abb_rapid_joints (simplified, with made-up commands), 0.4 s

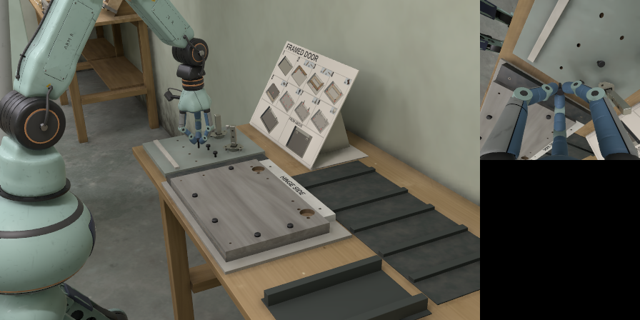R joints -18 20 114 -5 38 16, 401 134 75, 0 0 -100, 100 10 0, 9, tips 0 -12 146, 11 6 146, -11 6 146. Torso joints 255. Base. Camera -71 -1340 699, 34 84 -41, 92 -40 -5
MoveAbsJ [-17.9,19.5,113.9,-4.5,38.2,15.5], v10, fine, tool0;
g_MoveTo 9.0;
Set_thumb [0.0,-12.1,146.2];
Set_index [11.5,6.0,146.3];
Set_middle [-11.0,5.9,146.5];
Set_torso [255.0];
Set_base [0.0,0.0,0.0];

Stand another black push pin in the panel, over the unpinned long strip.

MoveAbsJ [-9.9,17.9,115.7,-2.9,37.6,3.3], v200, fine, tool0;
g_MoveTo 0.0;
Set_thumb [0.0,-5.4,142.4];
Set_index [2.5,1.3,141.5];
Set_middle [-1.9,1.0,141.6];
